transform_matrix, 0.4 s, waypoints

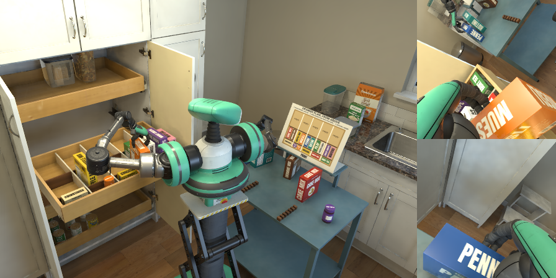R 461 -606 947, -13 11 -99, 98 19 -11, 47, tips 15 16 125, 24 78 125, 7 78 125, -10 40 59, -21 40 54. L 422 202 1181, 21 11 -97, -1 99 11, 47, tips 15 -17 124, 24 -79 125, 6 -78 125, -10 -43 56, -22 -42 51. Base. Camera -1100 726 2153, 73 -46 -50, -52 -86 4
right matrix: -0.174 0.976 -0.130 0.461 0.975 0.189 0.112 -0.606 0.134 -0.108 -0.985 0.947; gripper: 0.047; thumb: 0.015 0.016 0.125; index: 0.024 0.078 0.125; middle: 0.007 0.078 0.125; ring: -0.010 0.040 0.059; little: -0.021 0.040 0.054
left matrix: -0.978 -0.006 0.207 0.422 0.017 0.994 0.112 0.202 -0.206 0.113 -0.972 1.181; gripper: 0.047; thumb: 0.015 -0.017 0.124; index: 0.024 -0.079 0.125; middle: 0.006 -0.078 0.125; ring: -0.010 -0.043 0.056; little: -0.022 -0.042 0.051
base: 0.000 0.000 0.000

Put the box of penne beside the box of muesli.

right matrix: -0.175 0.976 -0.131 0.460 0.975 0.190 0.112 -0.606 0.134 -0.108 -0.985 0.957; gripper: 0.033; thumb: 0.019 0.059 0.110; index: 0.022 0.054 0.120; middle: 0.005 0.055 0.118; ring: -0.010 0.041 0.057; little: -0.022 0.041 0.051
left matrix: -0.978 -0.041 0.203 0.422 -0.017 0.993 0.119 0.202 -0.206 0.113 -0.972 1.182; gripper: 0.032; thumb: 0.019 -0.059 0.108; index: 0.022 -0.055 0.120; middle: 0.006 -0.057 0.119; ring: -0.011 -0.043 0.056
